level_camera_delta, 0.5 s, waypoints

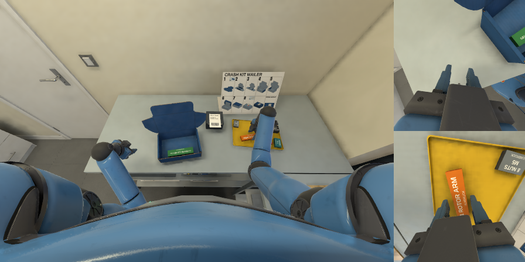R 373 760 445, 0 100 0, -19 0 98, 52. L -370 678 308, 0 89 46, 77 30 -57, 38. Base. Head 0 58. Camera 808, 0 85 53, 100 0 0

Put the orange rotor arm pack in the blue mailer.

R502524499500500500500 L500500500 B500500500
